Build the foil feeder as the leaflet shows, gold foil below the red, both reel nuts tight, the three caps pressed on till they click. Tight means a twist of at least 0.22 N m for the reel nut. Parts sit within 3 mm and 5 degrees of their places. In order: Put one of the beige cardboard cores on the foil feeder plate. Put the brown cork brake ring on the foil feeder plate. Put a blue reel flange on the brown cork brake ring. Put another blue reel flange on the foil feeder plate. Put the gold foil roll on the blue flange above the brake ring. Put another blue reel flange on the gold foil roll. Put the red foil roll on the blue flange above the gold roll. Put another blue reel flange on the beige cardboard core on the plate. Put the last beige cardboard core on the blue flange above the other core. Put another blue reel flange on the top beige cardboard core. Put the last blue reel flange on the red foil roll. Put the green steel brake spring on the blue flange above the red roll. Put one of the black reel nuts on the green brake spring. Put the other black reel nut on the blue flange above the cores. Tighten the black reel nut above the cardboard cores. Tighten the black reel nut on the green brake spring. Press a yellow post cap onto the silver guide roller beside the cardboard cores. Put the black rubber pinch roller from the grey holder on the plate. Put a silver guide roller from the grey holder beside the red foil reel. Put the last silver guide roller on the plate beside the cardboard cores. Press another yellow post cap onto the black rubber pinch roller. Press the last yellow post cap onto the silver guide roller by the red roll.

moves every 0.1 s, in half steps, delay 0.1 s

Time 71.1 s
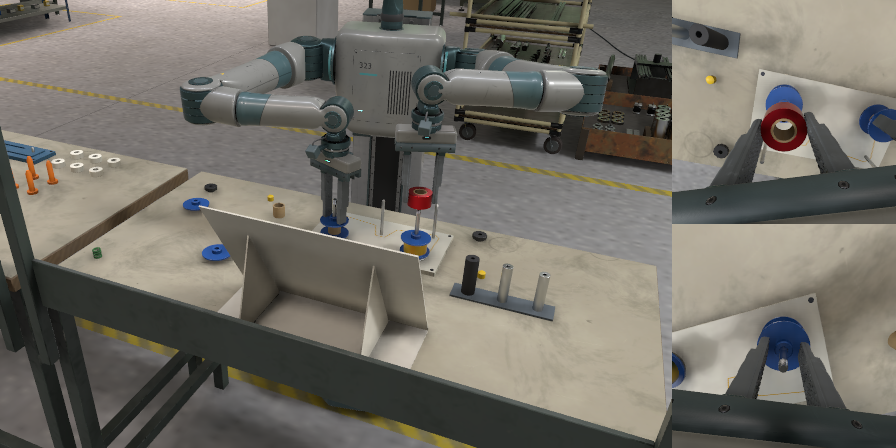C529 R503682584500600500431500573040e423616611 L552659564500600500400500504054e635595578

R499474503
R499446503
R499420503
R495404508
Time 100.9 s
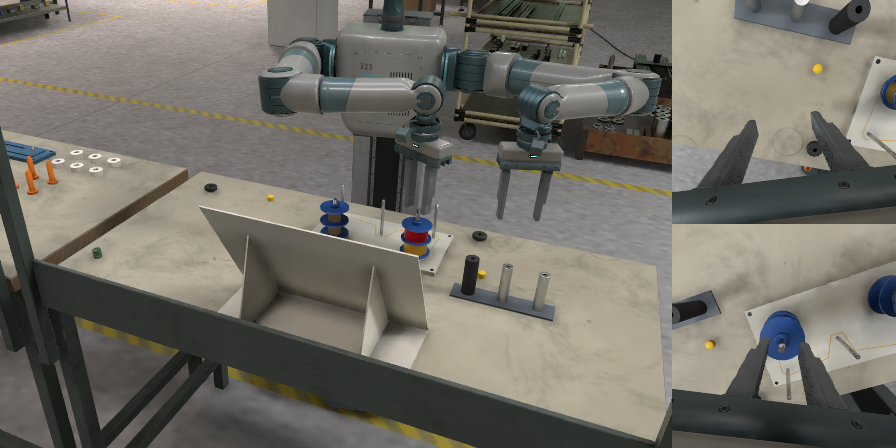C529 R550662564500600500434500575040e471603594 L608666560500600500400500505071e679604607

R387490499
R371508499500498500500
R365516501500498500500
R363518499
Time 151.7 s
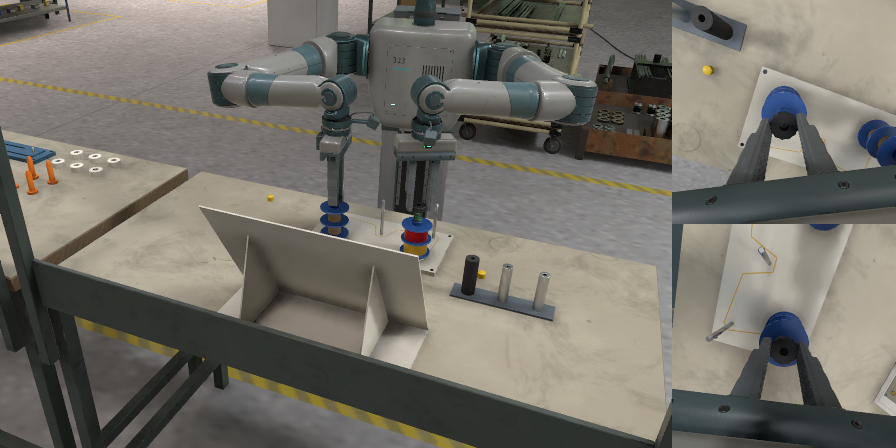C529 R504669584500600500477500403035e436613634 L552664564500600500400500501034e634603586

L503498501500612500500
L503498501500570500500
hold
hold
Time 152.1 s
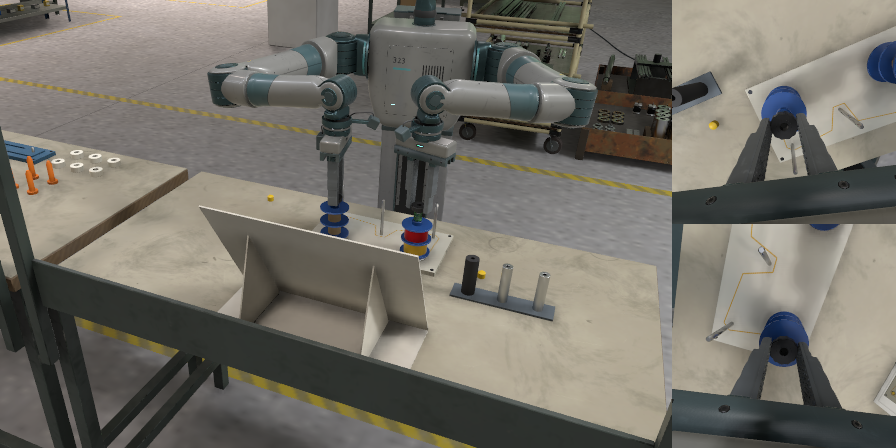C529 R504669584500600500477500403035e436613634 L552664564500600500422500563034e634604586

hold
hold
R501498502498500501514
R501498502498500501512
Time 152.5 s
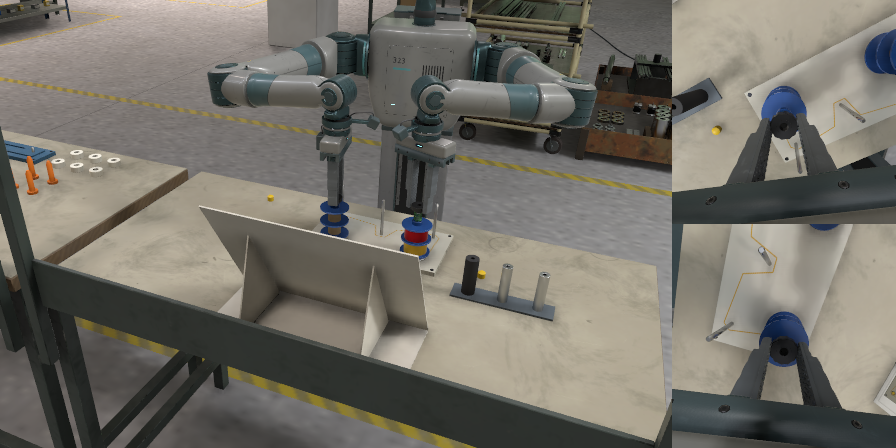C529 R504669584500600500477500403035e436613634 L552664564500600500425500566034e634604586

hold
hold
R503498501500492500500
R503498501500454500500
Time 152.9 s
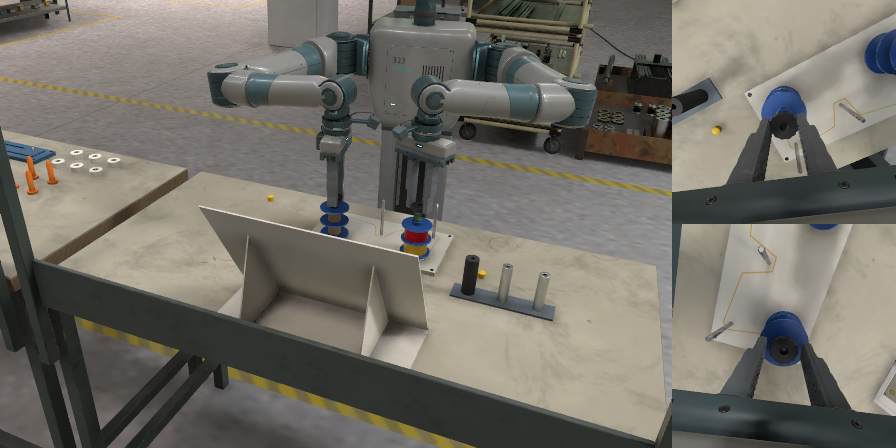C529 R503669584500600500477500403047e435612634 L552664564500600500425500566034e634604586

R504498502500412500500
R502498503500380500500
R502498503500368500500
R501498502500364500500
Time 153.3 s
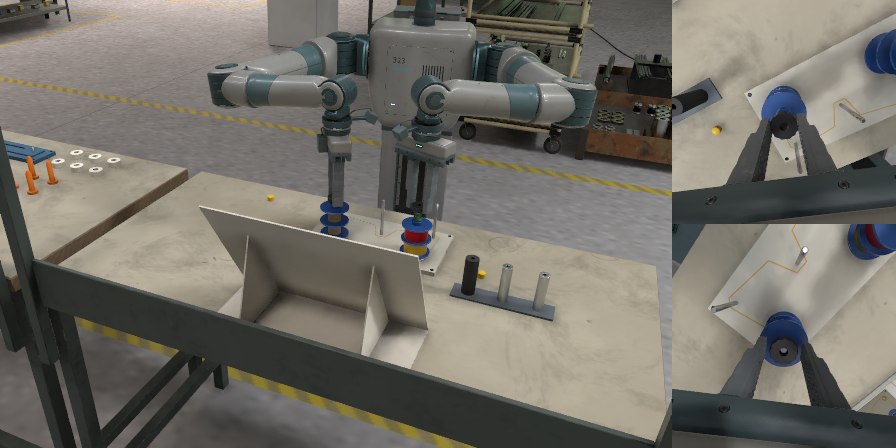C529 R504669584500600500528500404047e436613634 L552664564500600500425500566034e634604586

R501498502500364500500
R503498501500364500500
R503498501500364500500e502494496 L503498501500500500514
R503498501498364501500 L503498501500500500513e498496501
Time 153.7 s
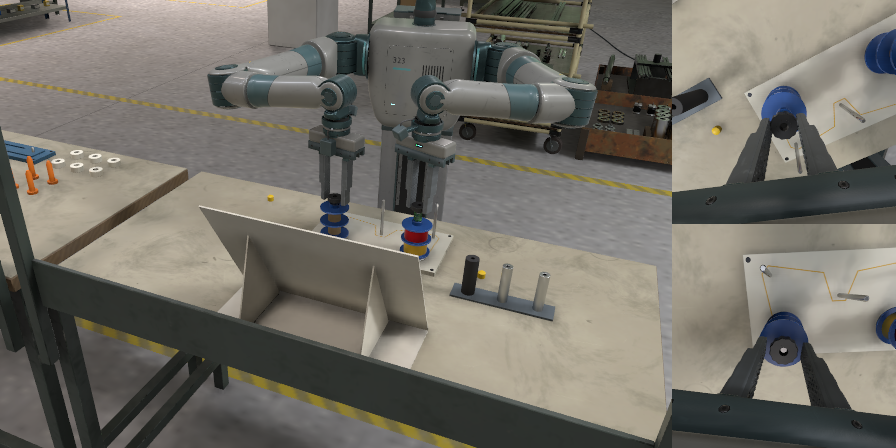C529 R504669584500600500589500454047e436613634 L552664564500600500425500566034e634604586

R501496502498364501500 L503498501500492500500
R501496502500364500500 L502496503500454500500
R499498503500364500500 L500498504500410500500
R501498502500362500500 L501500502500380500500
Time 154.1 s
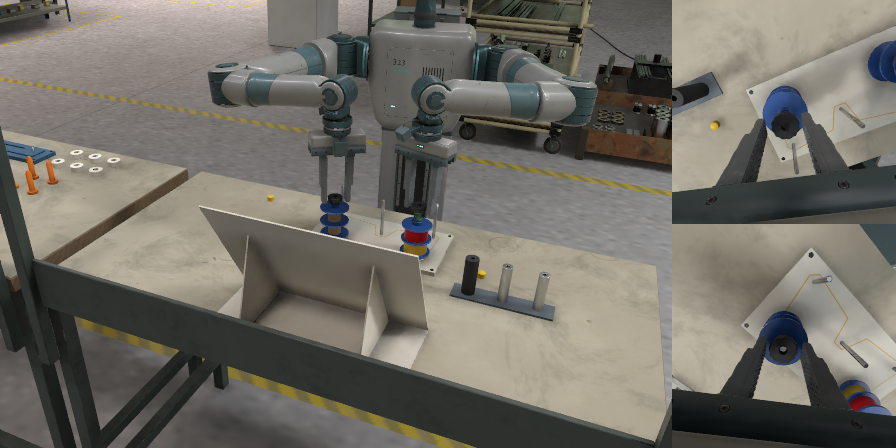C529 R504669584500600500595500532047e436612634 L552663564500600500416500555047e634603586

R501498502500362500500 L501500502500368500500
R501498502500364500500 L501498502500364500500
R502500503500364500500 L501498502500364500500
R502498503500364500500 L501498502500364500500
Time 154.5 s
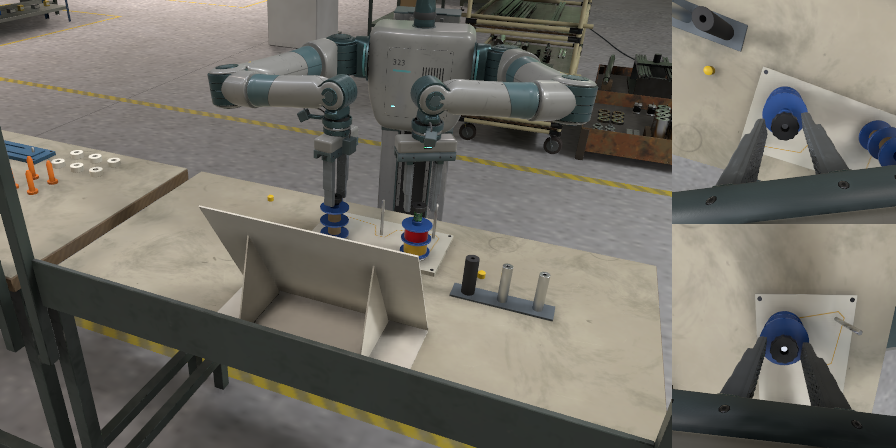C529 R504669584500600500542500591047e436613634 L552664564500600500402500480047e634603586

R501498502500364500500 L501498502500364500500
R501498502500364500500e502500499 L502498503498364501500
R501498502500364500500 L502498503498364501500
R501498502500362500500 L502498503500364500500
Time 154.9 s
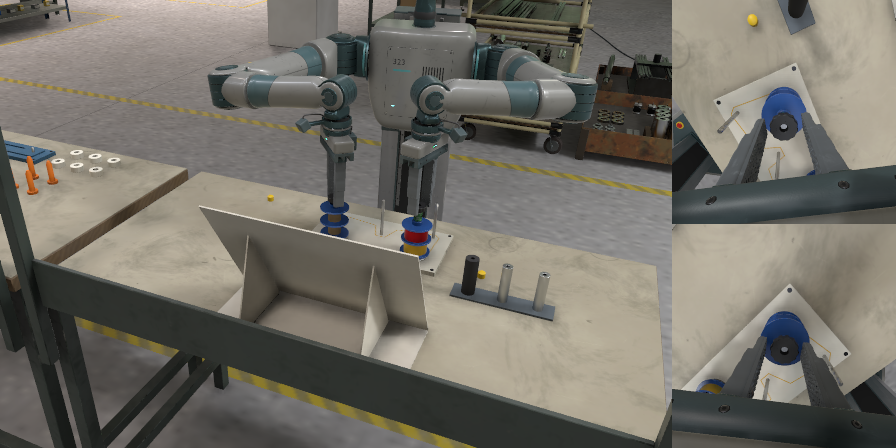C529 R504669584500600500463500593047e436614634 L552664564500600500447500415047e634602586

R502498503500362500500 L502500503500362500500
R501498502500364500500 L501498502500362500500
R501498502500364500500 L501498502500364500500
R501498502500364500500 L501498502500364500500
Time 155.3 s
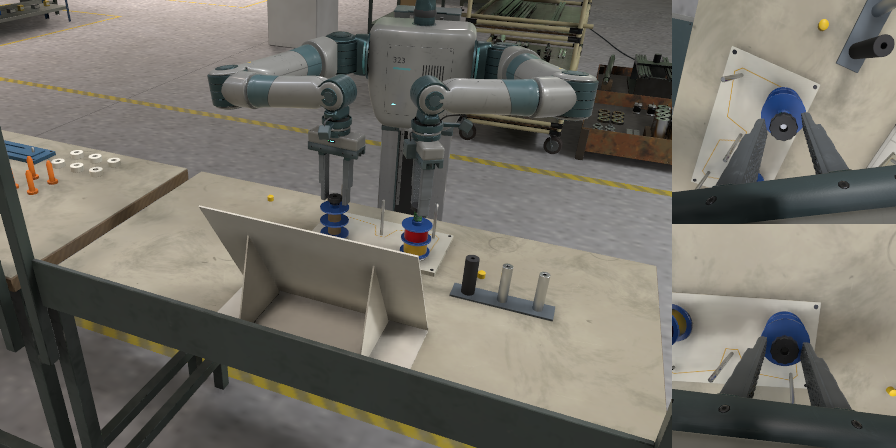C529 R504669584500600500407500537047e436614634 L552664564501600500525500403047e634600586

R501498502500370500500 L501498502500364500500e497488502
R501498502500408500500e502494496 L501498502500364500500
R501498502498452501481 L501498502500364500500
L499496503500364500500
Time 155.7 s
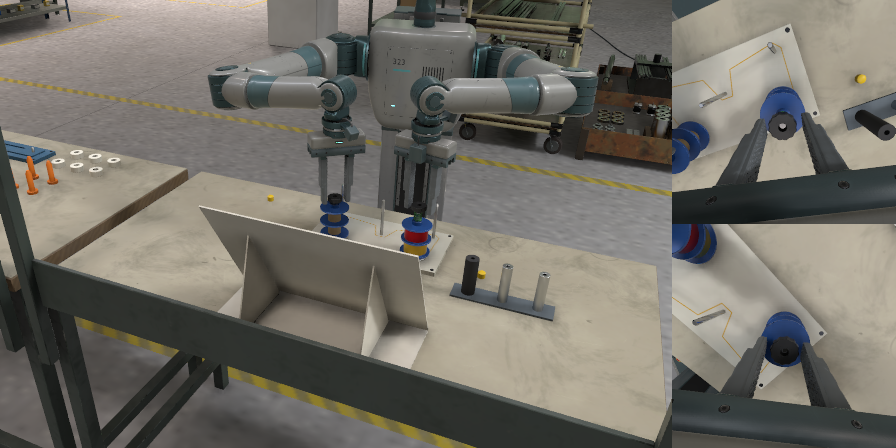C529 R504670584500600501404501470046e436614634 L552664564500600501587500451047e634598587

R502496503500504500500 L502496503500364500500
R502496503500542500500 L502498503500364500500
R502496503500584500500 L502498503500362500500
R502496503500614500490 L502498503500362500500e497486499
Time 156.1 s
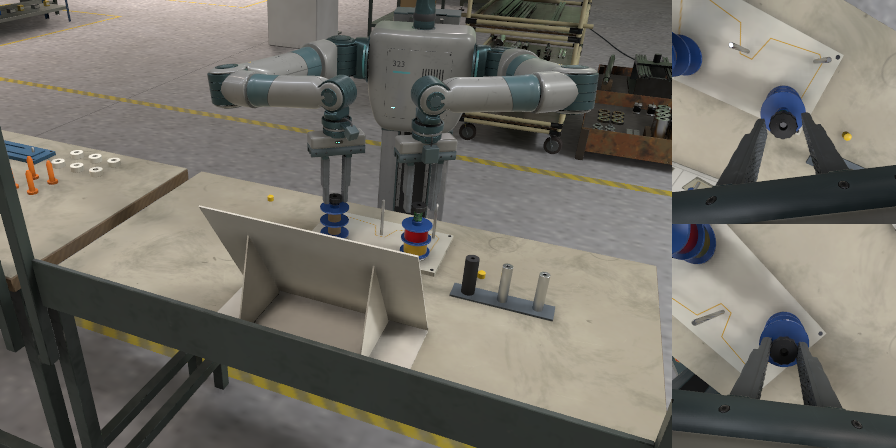C529 R503670584500600500402500480035e436613634 L552664564500600501595500530047e634597587

R502496503500628500500e505504497 L502498503499364498500e497492499
R502496503500632500500 L501498502500364500500e496484500
R502496503500632500500 L501500502500372500500
R504496502500632500500 L501496502500408500500
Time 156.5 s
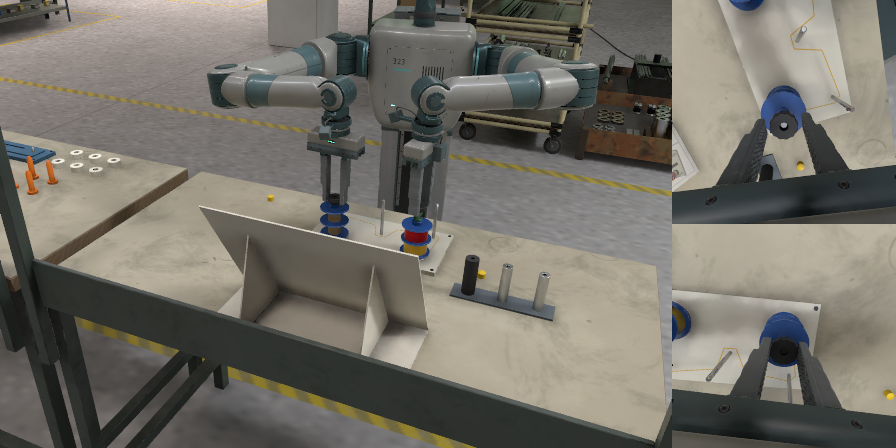C529 R503670584500600500414500552035e435613634 L552664564500600500544500590047e635594587

R504496502500632500500 L502496503500452500480
R504496502500632500500
R504496502500630500500 L503498501500502500500
R504496502500630500500 L503498501500542500500
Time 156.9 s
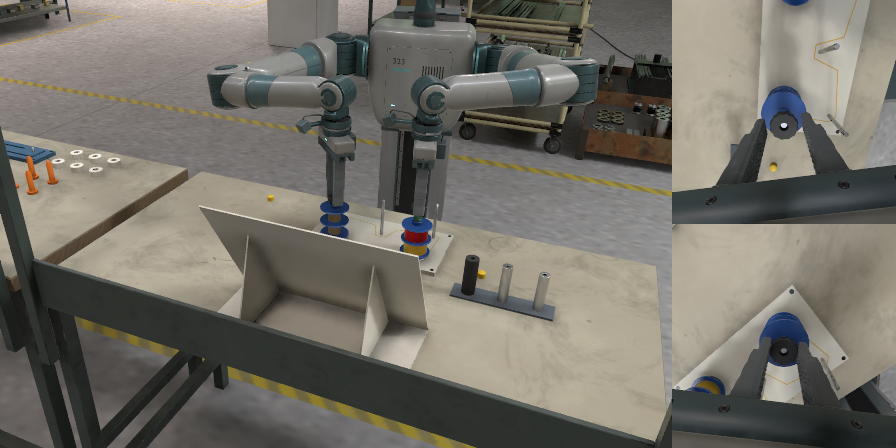C529 R503670584500600500476500597035e435613634 L552664564500600500515500599047e634592587

R504496502500632500500e503496498 L501500502500584500500e495508499
R504496502500632500500 L502500503500616500500
R504498502500632500500 L501500502498628501500
R505498501500632500500 L501500502498630501500
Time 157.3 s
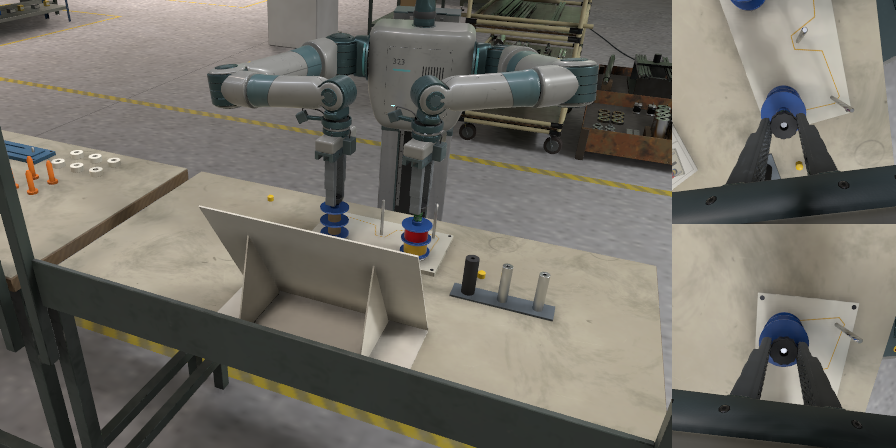C529 R503670584500600500551500586035e435613634 L552664564500600501560499580034e634593587

R504498500500632500500 L503500501498632501500
R504498500499632498500 L504500502500632500490
R503498501499632498500 L504500502500632500500
R503498501499632498500 L504500502501632502500
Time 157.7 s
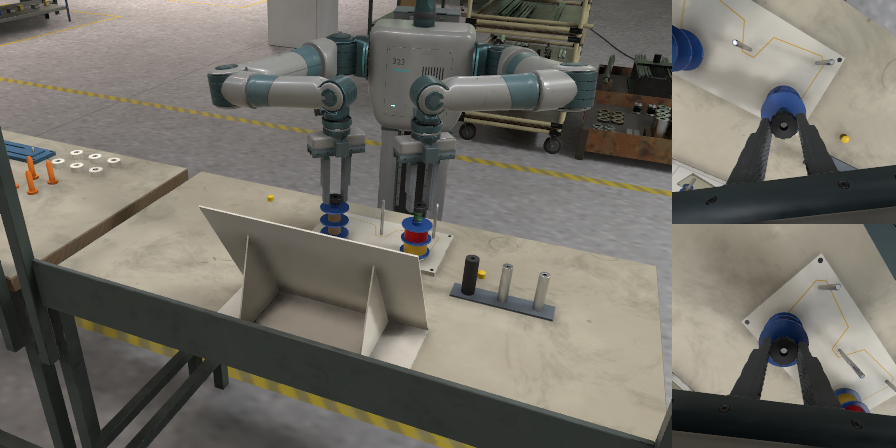C529 R503670585500600500597500525035e436613634 L552664564501600500599499515034e634596587

R503498501500632500500e502496499 L504500502501632502500e501516497
R503498501500632500500 L504500502501632502500
R503498501500632500500 L504500502501632502500
R503498501498632501500 L504500502500632500500
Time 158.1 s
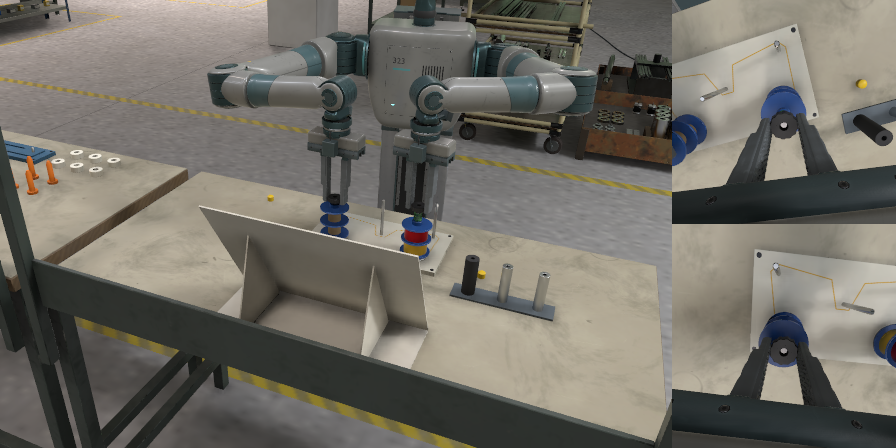C529 R504670585500600500586500449035e436613634 L552664564501600500580499441034e634598586

R503498501498632501500 L504500502500630500500
R501498502498632501500 L505500501500630500500
R501498502500628500500 L505500501500632500500
R501498502500604500500 L505500501500632500500
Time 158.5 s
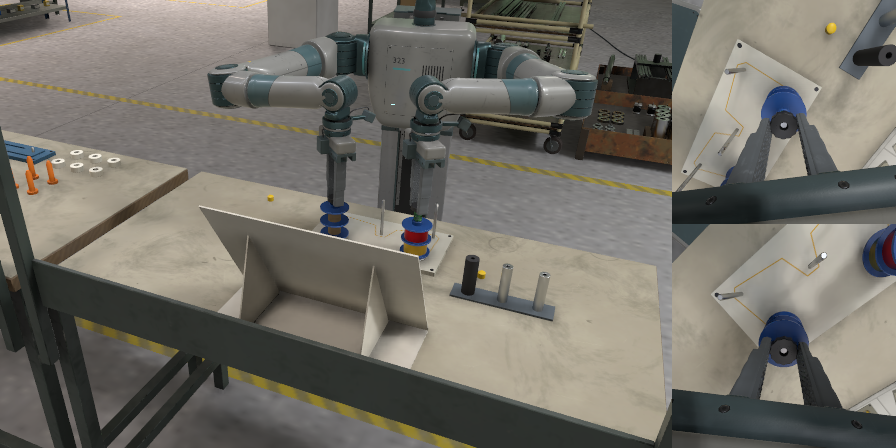C529 R504670584500600499526500404035e436613634 L552664564500600499516499401034e634600586

R501498502503576501500 L505500501500632500500
R503498501500550500500 L504500500500630500500
R503498501500532500500e502494499 L504500500500632500500e497508499
R503498501500520500500 L504500500500632500500
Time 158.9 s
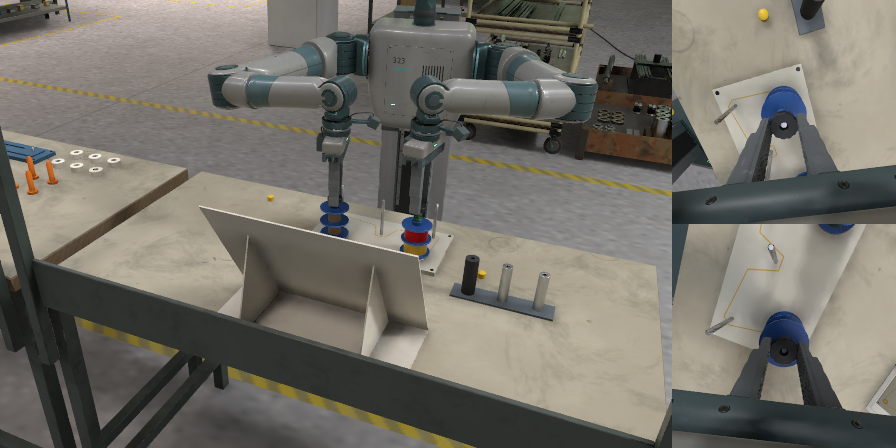C529 R503670584500600500484500401035e436613634 L552664564500600499441499419034e634602586

L504500500500632500500
L504500500500630500500
L504500500500632500500
L504500500499632498500
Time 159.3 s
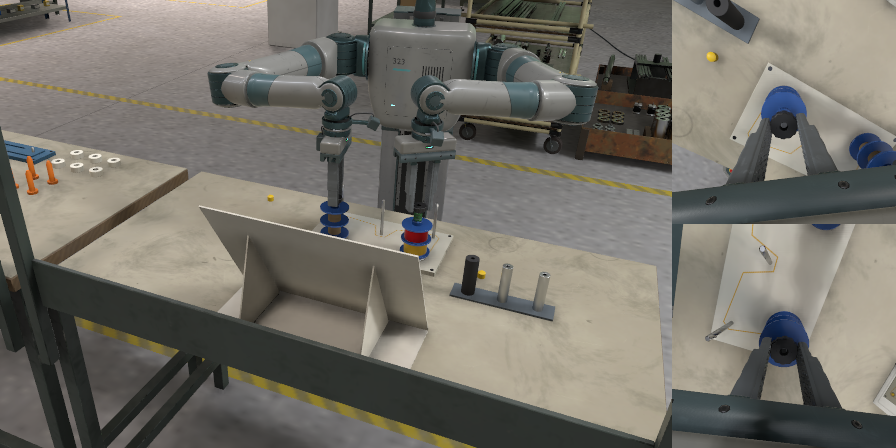C529 R503670584500600500478500402034e436612634 L552664565499600500401499483034e635603586

L503500501499628498500
L504500502499606498500
L504498502500576500500
L504498502500550500500
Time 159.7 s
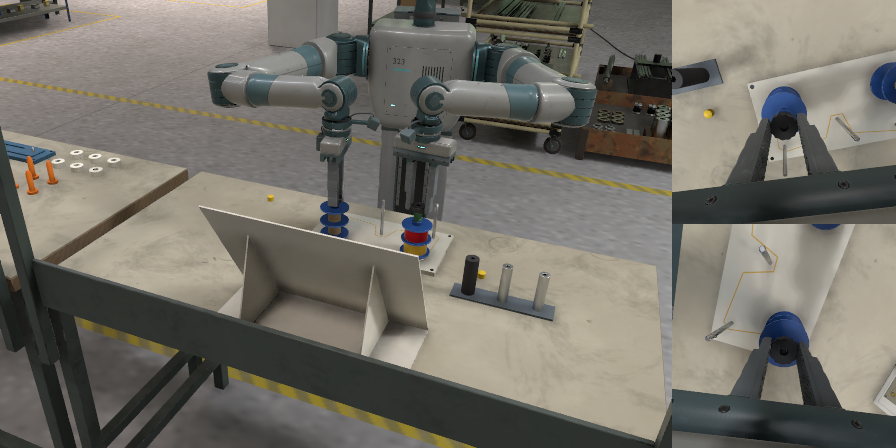C529 R503670584500600500478500403034e436612634 L552664564500600500413500550035e634604586

L504498502500534500500
L503498501500520500500
hold
hold
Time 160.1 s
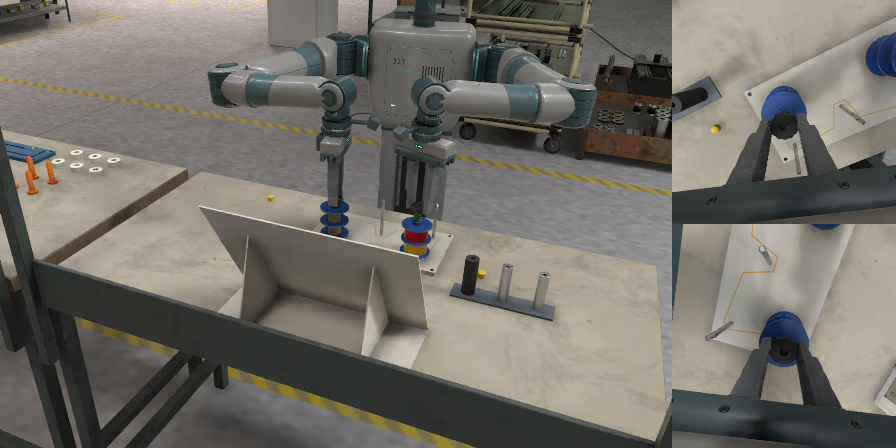C529 R503670584500600500478500403034e436612634 L552664564500600500424500565034e634604586

hold
R503496501498508501500 L503498501500516500500
R503496501498514501500 L503498501500528500500
R501496502500520500500 L504498502500532500500
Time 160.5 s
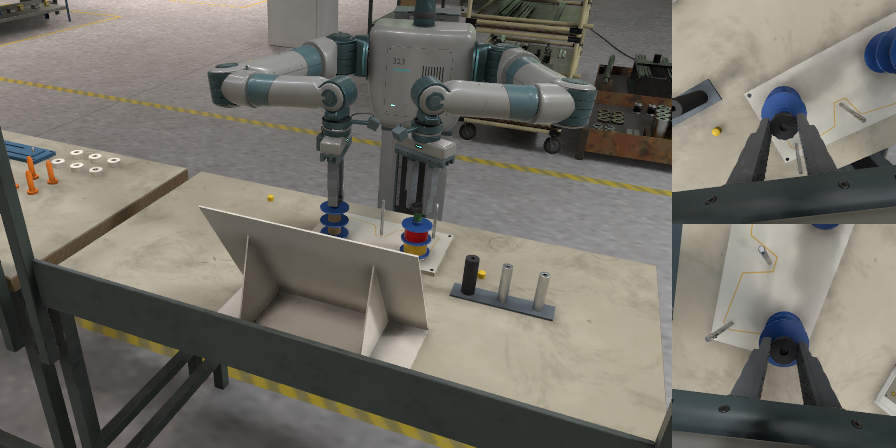C529 R504670584500600500476500403035e436612634 L552664564500600500427500569034e634605586

R501496502500522500500 L504498502498528501500
hold
hold
L503498501500506500500
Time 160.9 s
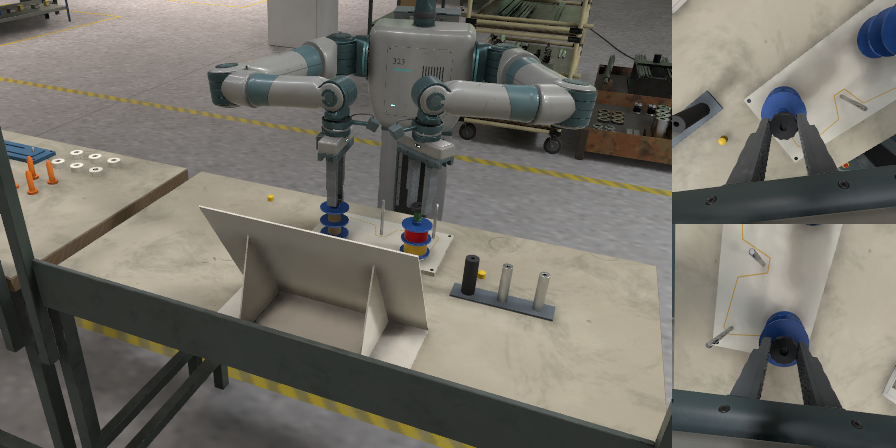C529 R503670584500600500468500405035e436612634 L552664564499600500437499577034e635605586

hold
hold
hold
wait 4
R501496502500496500517 L503498501500496500517
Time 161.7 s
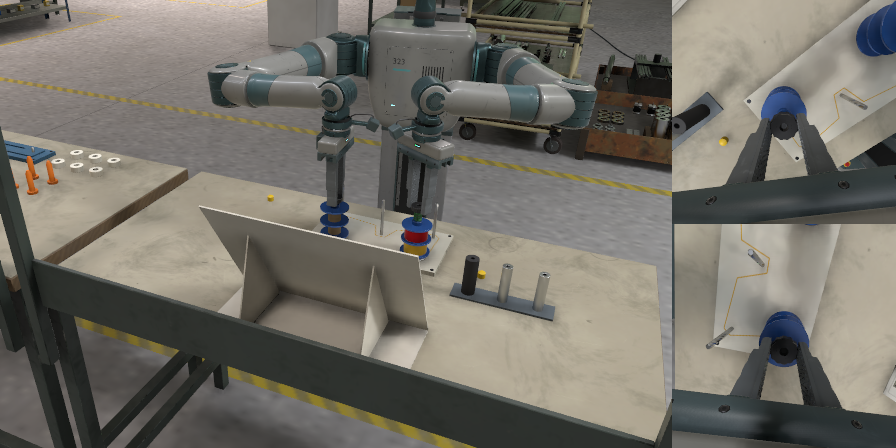C529 R503670584500600500467500406035e436612634 L552664564499600500438499578034e634605586

R501492502500492500500 L503494501499490498500
R501484502500490500500 L504486502500490500500
R500476504500492500500 L503476501500492500500
R496460509498486501500 L509462492500490500500
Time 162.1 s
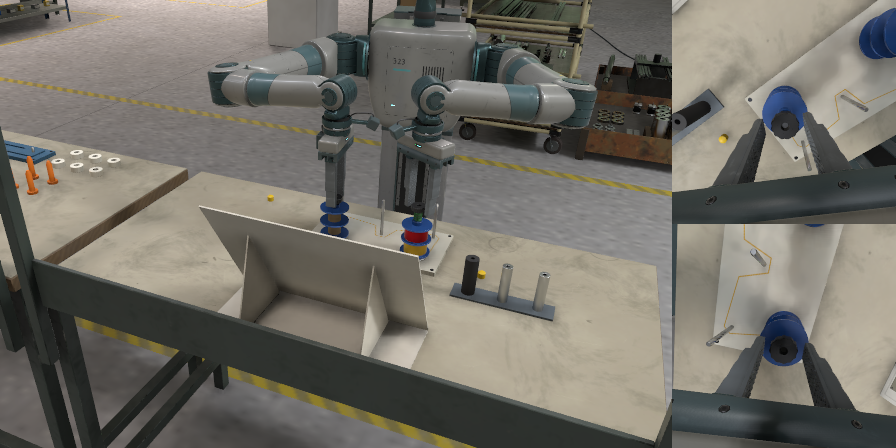C529 R503669584500600500470500405052e436612634 L552663564500600500435500576051e634604586

R491446515498472501500 L518454480500484500500
R482454528500444500500 L537468456500470500500
R470472539500418500500 L554492432500454500500
R464492548500398500500 L569516413500442500500
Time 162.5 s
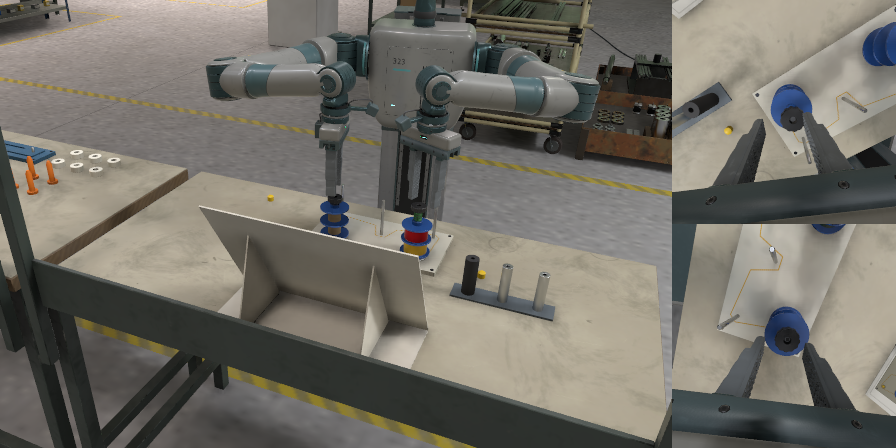C529 R502662586500600500486500401052e434608635 L555657561500600500428500569051e635601586

R459504551500388500500 L574530403500434500500e525510503
R458512554500384500500 L579536400497432499500e523514503
R456516555501382502500 L578538401497432499500
R456520555501380502500 L570542411497440499500
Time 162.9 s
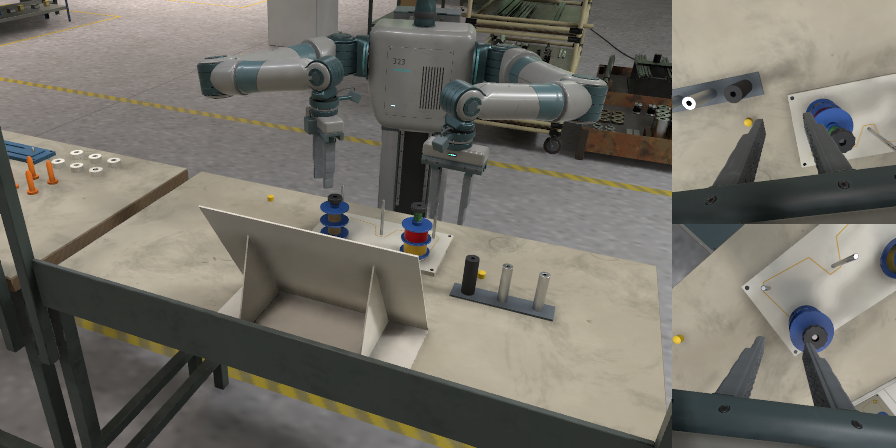C529 R495662594500600499547499412052e427610643 L567661544500600501408499539051e640602587

R456522555501380502500 L560544426497450499500
R456524555502380499500 L540538450498466501500
R457524557502380499500e458518558 L523528472498480501500
R457524557500380500500e463512558
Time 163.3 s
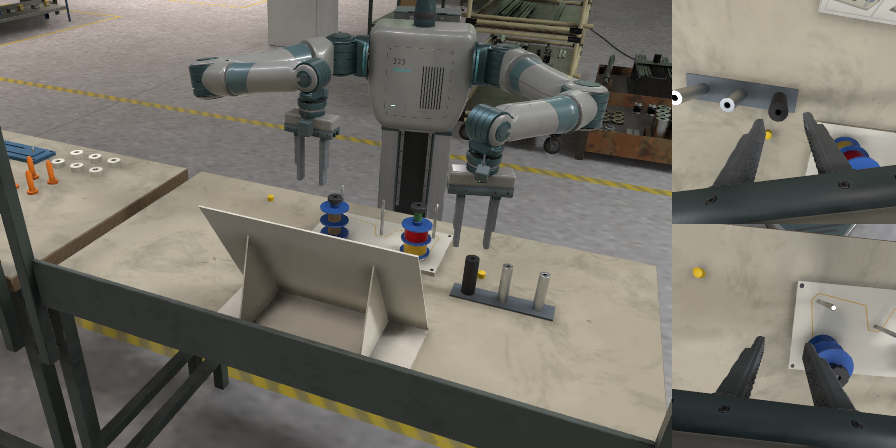C529 R487666604500600499593500464052e419613652 L577669531500600500400500508051e642606587

R457524557500380500490
R456526555500380500500
R456526555500380500500
R456526555501380502500
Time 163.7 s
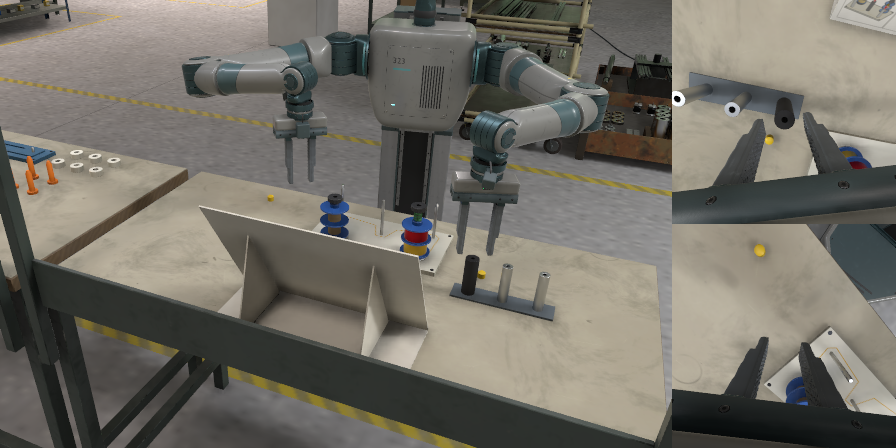C529 R480670613500600499594500534042e412616663 L578671529499600500400499504051e642607587

R456524555501380502500
R458524554501380502500
R458524554500380500500e473502571
R459524556500380500500
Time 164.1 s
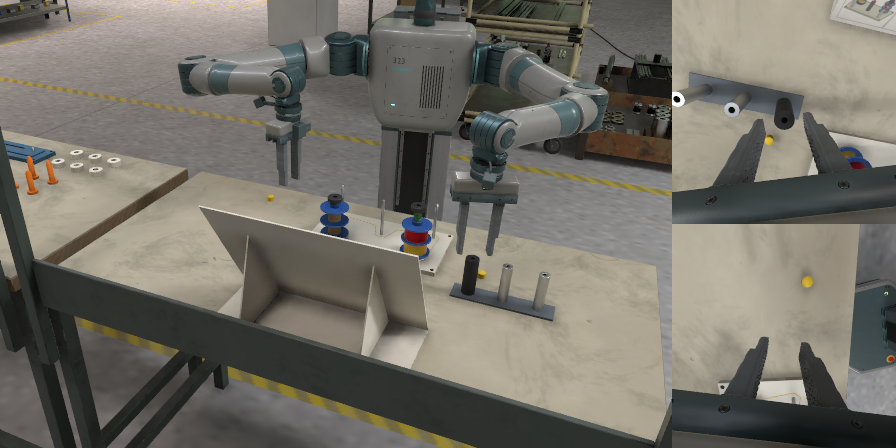C529 R472675622500600500548500587042e406618675 L578671529499600500400499504051e642607587

R457524557500380500500
R457524557500380500500
R458526554501384502500
R462530549501394502500
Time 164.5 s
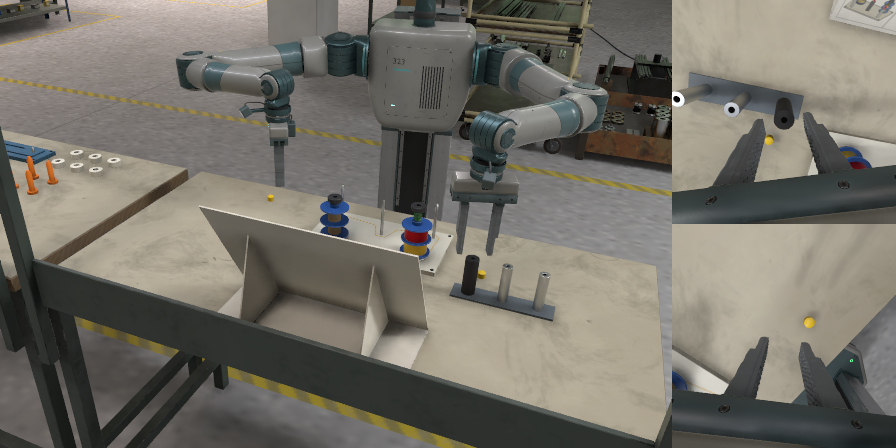C529 R464679631500600499479501598042e402618689 L578671529499600500400499504051e642607587

R468532540501410502500
R480528529500438500500
R489522516500464500500
hold
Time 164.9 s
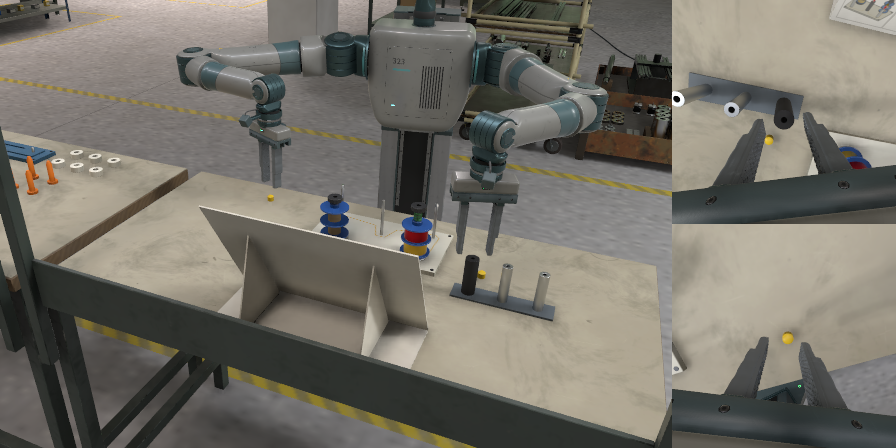C529 R458685638500600500431500572042e400619700 L578671529499600500400499504051e642607587

hold
R503500501
hold
hold
hold
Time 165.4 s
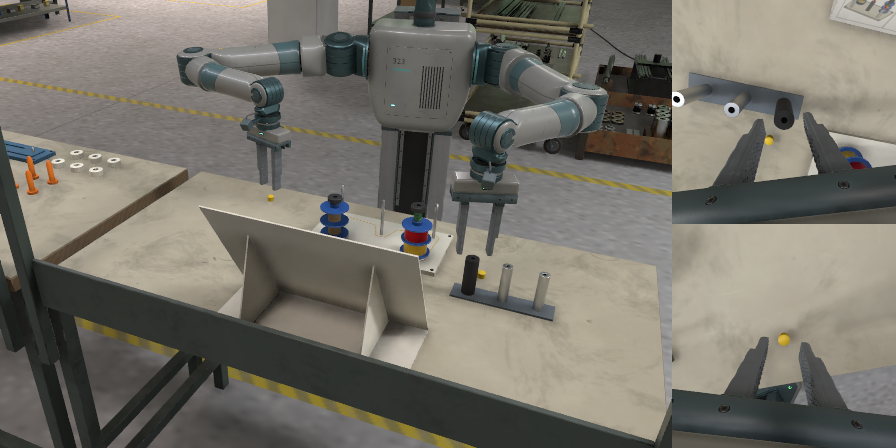C529 R458687639500600500426500568042e400619701 L578671529500600500400500504051e642607587

hold
R504500502
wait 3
R501502502 L504502502
R501510502 L503510501501500497500
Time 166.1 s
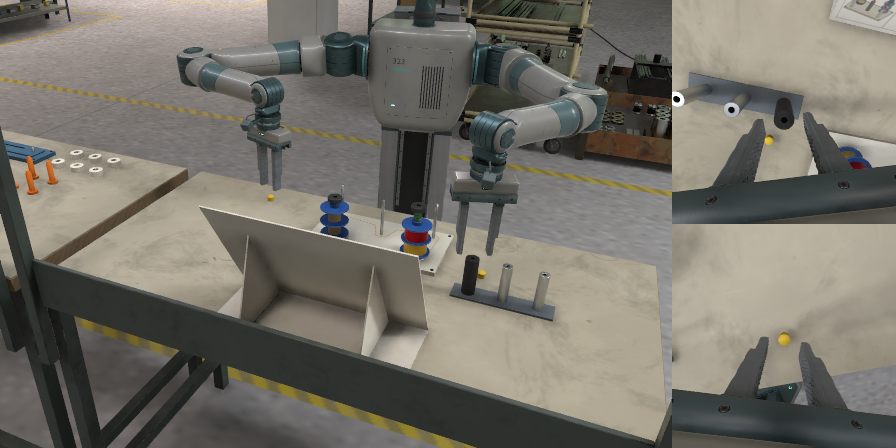C529 R458687639500600500426500568042e400619701 L578671529500600500400500504051e642607587

R501526502 L503526501
R501538502 L501542502
R500544500e504508491 L502558503
R503540501e504510491 L504564502
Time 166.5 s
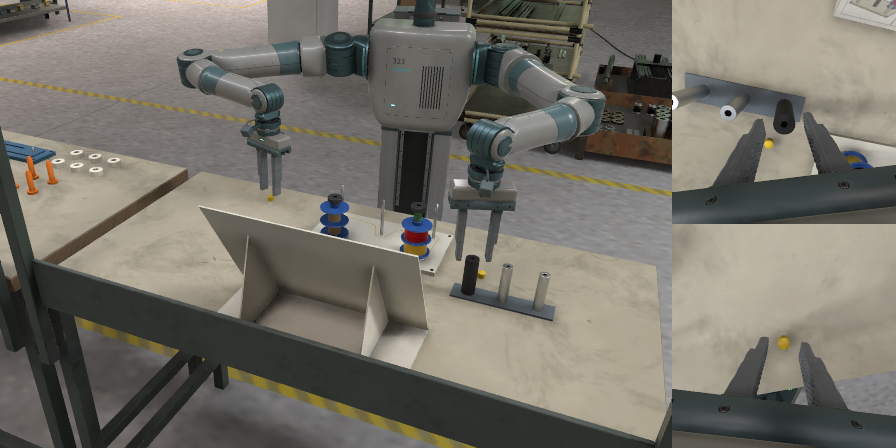C529 R458692639500600500426500568042e400621701 L578676529501600500400501504051e641609587

R503526501e504506491 L504560502
R504514502500500500468 L503546501
R501504502500506500500 L501528502
R501500502500512500500 L501514502500498500470
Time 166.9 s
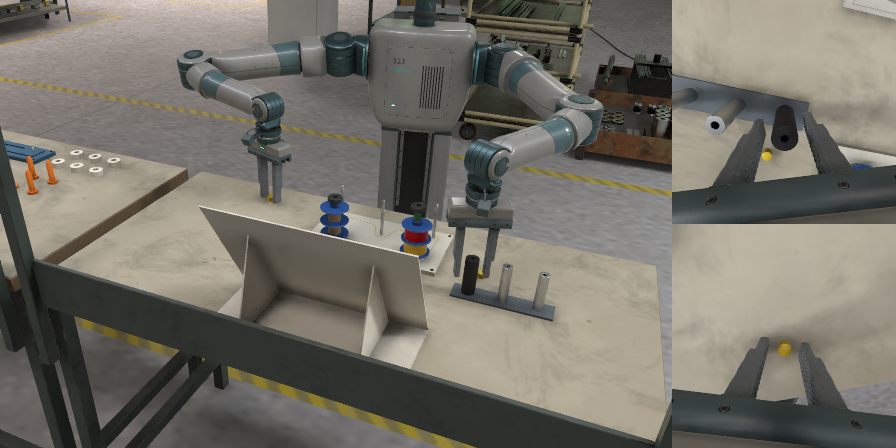C529 R458697639500600500427500568027e400621701 L578686529501600500400501504051e641615587

L501504502500494500500
L502500503500488500500
L504500502
hold
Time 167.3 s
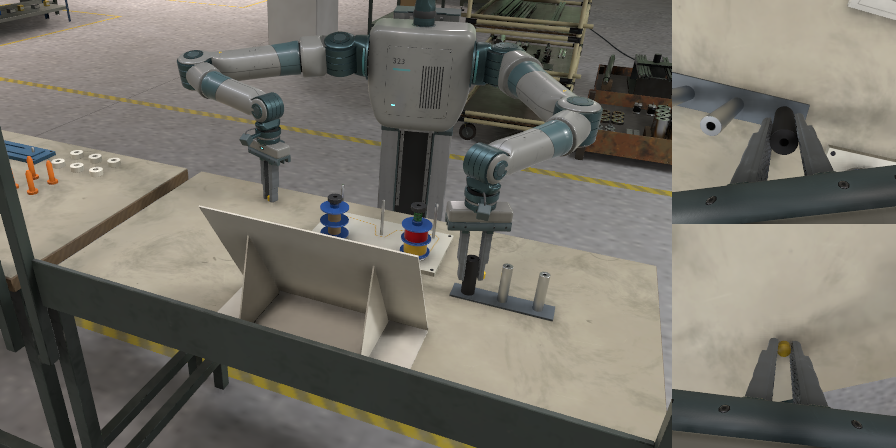C529 R458697639500600500430500571017e400622701 L578687529501600500400501500029e640616587

hold
L503498501500498500490
L503494501
L503486501
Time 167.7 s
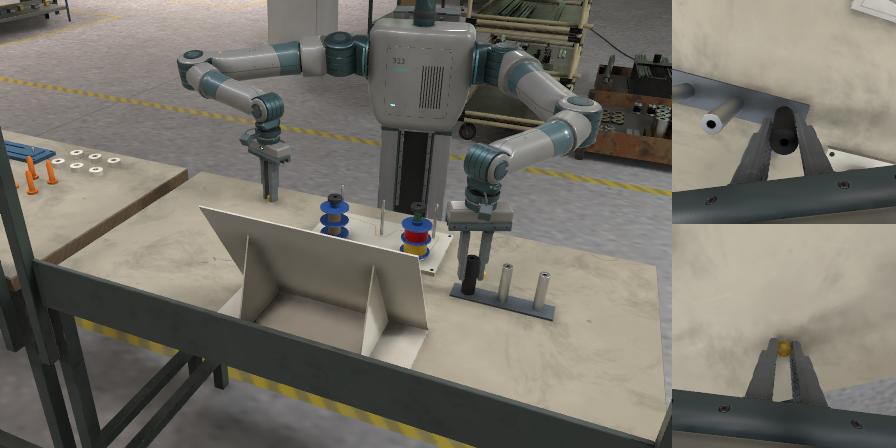C529 R458697639500600500430500571017e400622701 L578687529501600501400501499029e641616587

L501466502
L502446503
L499428505
L496420512
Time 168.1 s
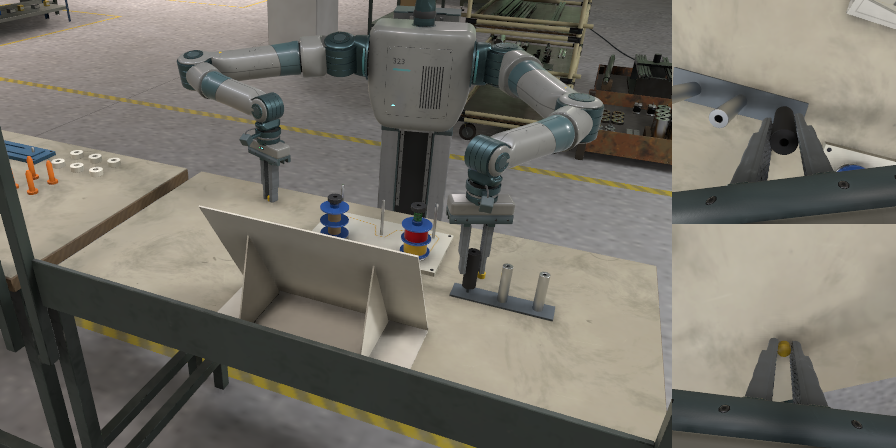C529 R458697639500600500430500571017e400622701 L578681529501600500400501498029e641613587

L483416527
L469414545
L454414563
L446412577
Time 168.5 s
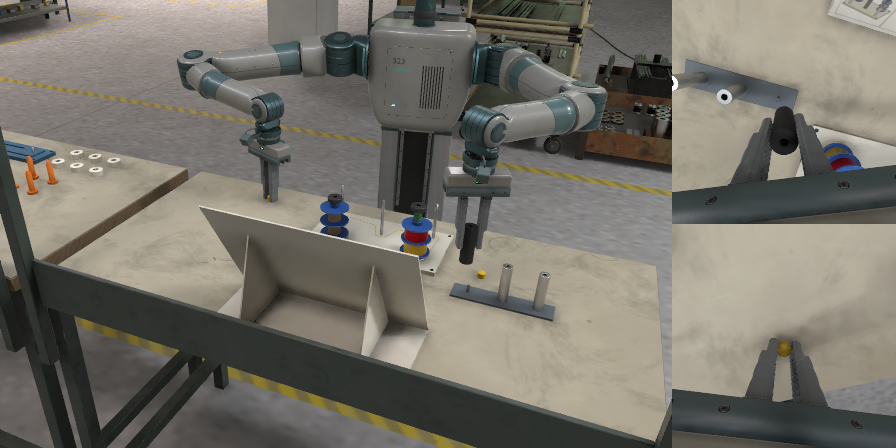C529 R458697639500600500430500571017e400622701 L574667534501600500400501498029e641606587

L442412582
L440414586
L438420587
L436430591
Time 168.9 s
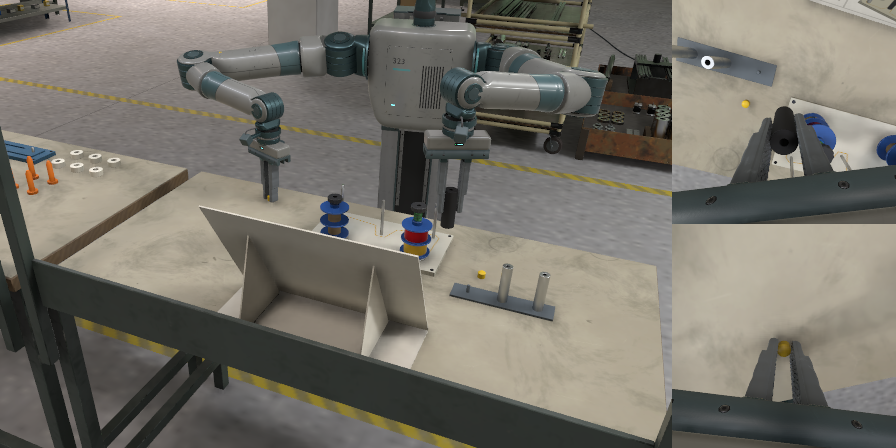C529 R458697639500600500430500571017e400622701 L564653548501600500400501498029e639599587

L432452596
L428474600
L425498604
L425514604501500502500e451500497
